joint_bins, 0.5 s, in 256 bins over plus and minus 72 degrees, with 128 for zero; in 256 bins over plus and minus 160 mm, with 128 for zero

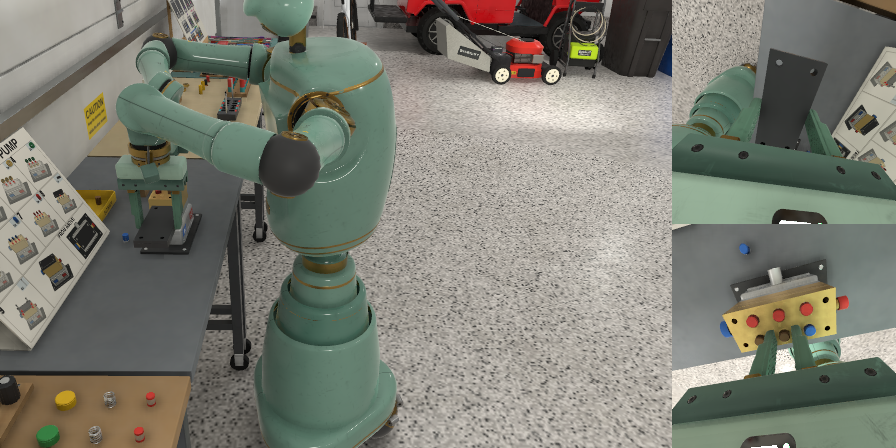R joints 106 10 -94 108 -115 103 78, 377 19 992, 0 0 -100, -22 -98 0, 21. L joints 127 70 -107 122 -114 114 -88, 398 320 1053, 0 0 -100, 98 -21 0, 58. Torso joints 303. Base. Camera 331 1276 1567, -24 -84 -49, -97 25 4

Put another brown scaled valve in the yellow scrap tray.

128 128 128 129 128 128 128 0 128 128 128 128 128 128 128 76 128 128 128 128
